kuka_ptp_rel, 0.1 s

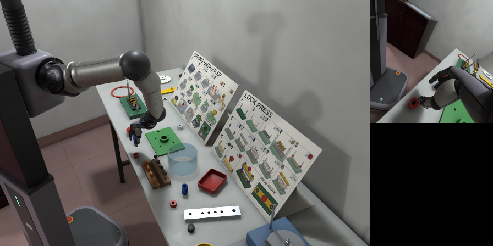R joints 149 63 -24 119 -13 -35 -102, 253 -250 69, -31 10 -95, 34 94 -1, 23, tips 12 14 104, 13 64 105, 6 36 62, -8 34 55. Torso joints 810. Base. Camera -472 -1062 887, 66 49 -57, 59 -81 -2

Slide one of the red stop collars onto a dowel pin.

PTP_REL {A1 -1.09, A2 0.87, A3 0.64, A4 -0.92, A5 -0.49, A6 -0.36, A7 -0.49}
GRIP(23.3)
